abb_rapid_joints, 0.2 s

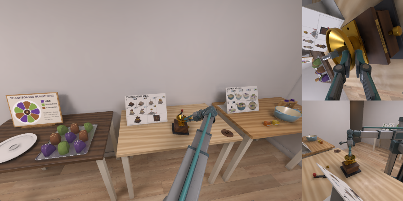R joints 77 91 126 166 48 -90 1, 379 -699 984, 73 15 -67, -65 -14 -74, 9. Torso joints 636. Base. Camera 19 106 1651, 62 -61 -49, -70 -71 0
MoveAbsJ [77.4,90.8,125.5,166.4,48.0,-90.1,0.8], vmax, fine, tool0;
g_MoveTo 8.8;
Set_torso [635.7];
Set_base [0.0,0.0,0.0];

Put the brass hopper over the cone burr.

MoveAbsJ [77.6,90.5,126.4,167.2,48.4,-90.5,0.3], vmax, fine, tool0;
g_MoveTo 0.0;
Set_base [0.1,0.2,0.0];
